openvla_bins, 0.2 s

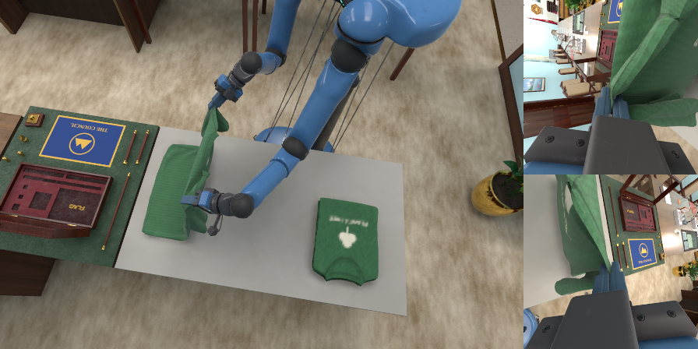R -187 -259 1166, -68 58 44, -71 -37 -60, 5. L -255 89 1036, -87 -3 48, 43 41 80, 7. Base. Camera 1396, 4 -38 -92

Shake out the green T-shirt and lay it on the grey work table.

139 134 137 125 134 124 0 139 134 137 128 130 127 16 128 128 128
